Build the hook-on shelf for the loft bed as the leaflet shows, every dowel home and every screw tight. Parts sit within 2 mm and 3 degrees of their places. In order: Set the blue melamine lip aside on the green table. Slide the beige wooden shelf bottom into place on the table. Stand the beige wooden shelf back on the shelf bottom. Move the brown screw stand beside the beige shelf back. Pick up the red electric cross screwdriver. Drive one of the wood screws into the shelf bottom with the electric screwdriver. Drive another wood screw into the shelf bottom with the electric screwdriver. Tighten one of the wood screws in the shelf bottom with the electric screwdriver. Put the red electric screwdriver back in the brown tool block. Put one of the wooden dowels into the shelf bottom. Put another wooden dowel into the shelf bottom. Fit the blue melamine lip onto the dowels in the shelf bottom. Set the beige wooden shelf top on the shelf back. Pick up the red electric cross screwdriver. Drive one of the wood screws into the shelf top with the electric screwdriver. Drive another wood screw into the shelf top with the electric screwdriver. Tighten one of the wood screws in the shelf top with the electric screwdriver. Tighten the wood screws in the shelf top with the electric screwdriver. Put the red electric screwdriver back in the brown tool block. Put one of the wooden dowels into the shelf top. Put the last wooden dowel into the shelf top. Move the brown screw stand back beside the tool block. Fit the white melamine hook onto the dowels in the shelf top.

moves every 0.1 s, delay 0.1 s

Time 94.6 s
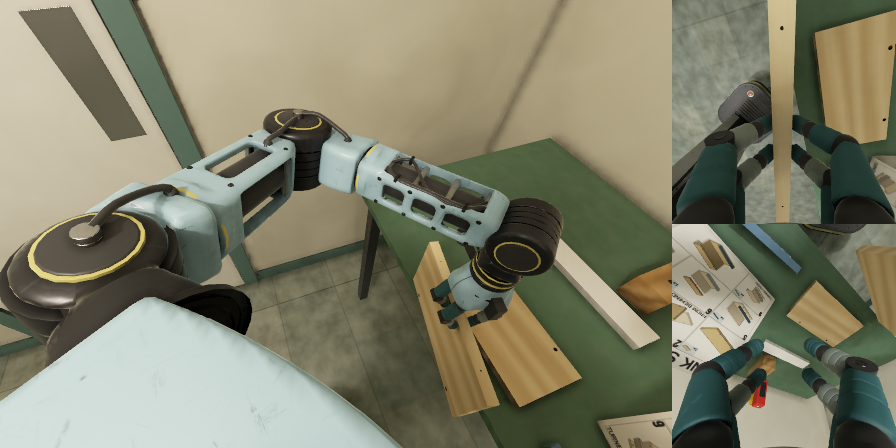C553 R607595254518594528416500554041t519472631i519528631m481528631r481472631e607561166 L552630298499600499600501509010t519512629i519485630m481486631r481512631e485573336 E542552

B515451551
B513457544
B511464537
B508471530
B506479522
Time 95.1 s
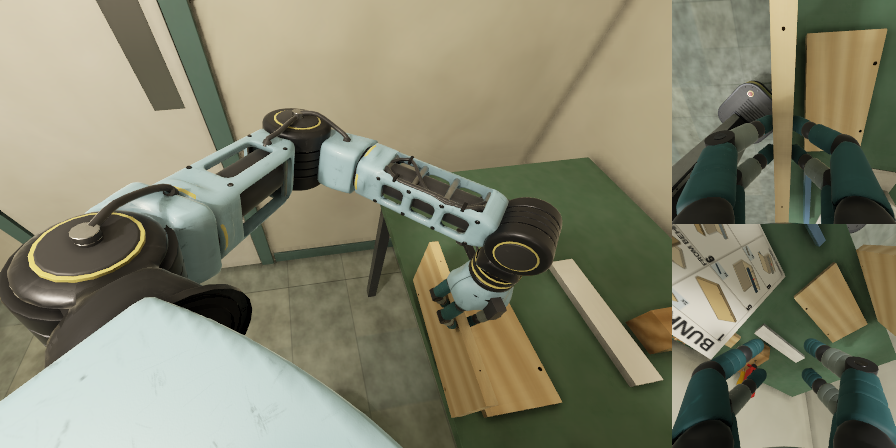C553 R606595255518594528416500554041t519472631i519528631m481528631r481472631e607561166 L551630298499600499600501509010t518512630i519486630m481486631r481512631e484573336 E542552

B504487513
hold
hold
hold
hold
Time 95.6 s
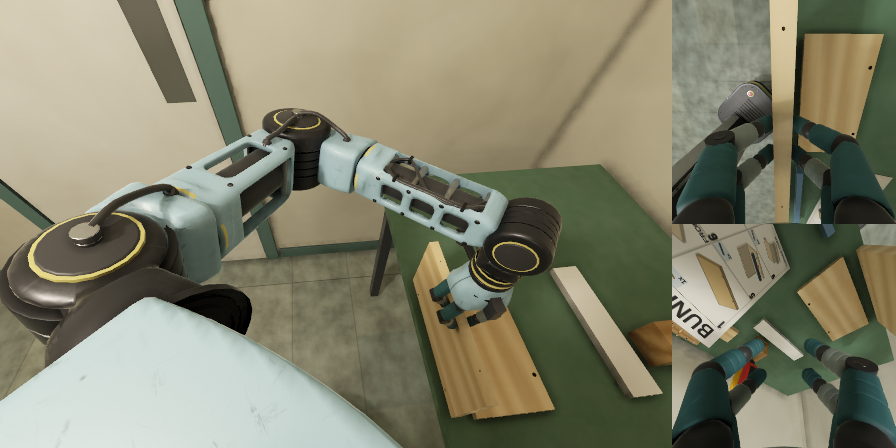C553 R606595254518594528416500554041t519472631i519528631m481528631r481472631e607561166 L551630298499600499600501509010t518512630i519486630m481486631r481512631e484573336 E542552

hold
L505499495
L508500492
L510504493
L510508496
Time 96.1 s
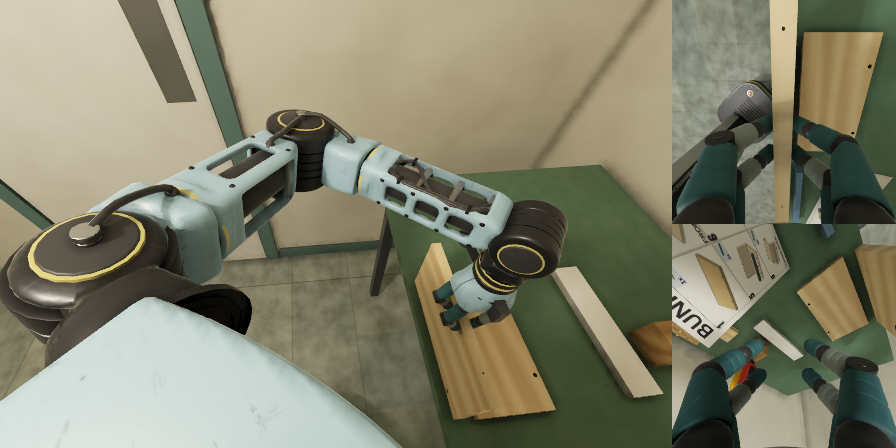C553 R607595254518594528416500554041t519472631i519528631m481528631r481472631e607561165 L553630297499600499600502509010t518512630i519486630m481486631r481512631e487573335 E542552

L508509500
R498499500 L507508500
hold
L501501500
hold
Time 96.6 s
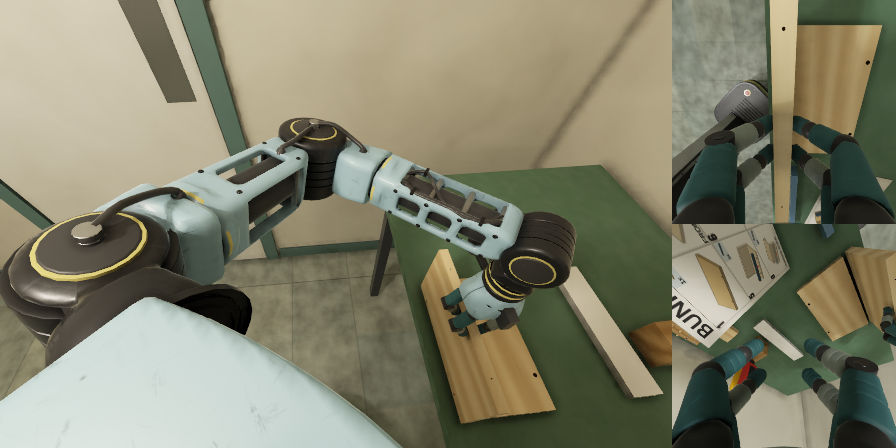C553 R607595254518594528416500554041t519472631i519528631m481528631r481472631e607561165 L557634296498600499600502509010t518512630i519486630m481486631r481512631e490575332 E542552

hold
E498500
E483503
E454507
E418513
E387518
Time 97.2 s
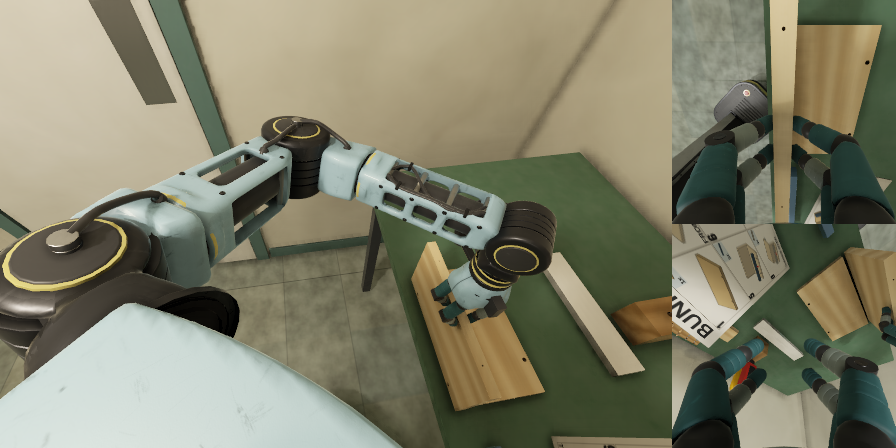C554 R604594264516594530411500546041t519472631i519528631m481528631r481472631e613560176 L551634301499600499598501518010t518512630i519486630m481486631r481512631e481575331 E536553

E368521
E366521
E380519
E409515
E445509
